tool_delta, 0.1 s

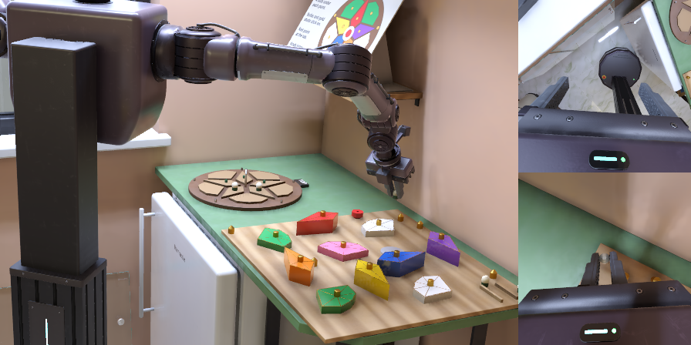R 387 683 1936, 31 84 44, 82 0 -57, 15. L -457 339 2001, 0 100 0, 96 0 -27, 110. Base. Camera 755, 2 32 95, 100 -5 0

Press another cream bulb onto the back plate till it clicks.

R495469474500500500485 L500500500500500500500 B500500500
